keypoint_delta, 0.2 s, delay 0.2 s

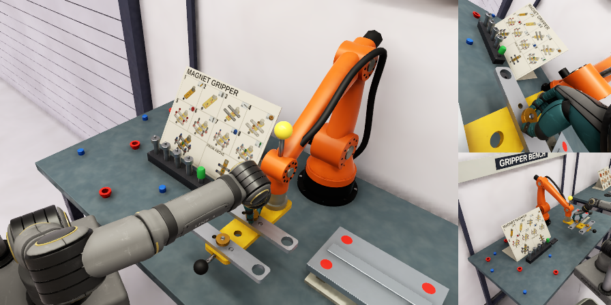R 63 616 592, 0 100 0, 33 0 94, 20, tips 12 22 105, 17 56 106, 3 54 105. Base. Camera 782, 1 60 80, 100 -1 0

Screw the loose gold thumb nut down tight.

R500499499494501522506501480t504524491i499482494m500492496 B500500500
